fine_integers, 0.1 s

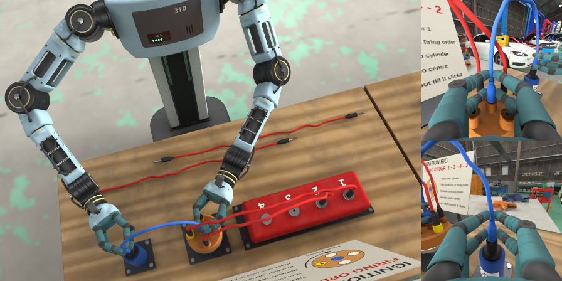R 671 -279 952, 92 40 0, 40 -92 0, 2, tips 19 -9 132, 19 10 131, -19 13 131, -19 -12 131. L 672 -67 943, 74 -67 0, -67 -74 0, 1, tips 19 8 132, 19 -9 132, -19 -13 131, -19 12 131. Base. Camera 907 -48 1878, -45 7 -89, 27 96 -6
67061,-27948,95163,-19908,-4176,-19942,196,1850,-857,13191,1857,959,13133,-1857,1291,13061,-1857,-1220,13087,67228,-6662,94333,17909,-6949,17937,110,1881,800,13206,1857,-930,13180,-1857,-1281,13106,-1857,1183,13065,0,0,0

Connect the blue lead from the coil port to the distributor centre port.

67230,-28057,95502,-19913,-4170,-19963,0,1853,1994,11355,1857,-2770,10408,-1857,-2304,10635,-1857,2458,10559,67381,-6620,94613,17938,-6946,17938,0,1884,-2038,11365,1857,2966,10380,-1857,2456,10534,-1857,-2449,10571,-3,-2,2
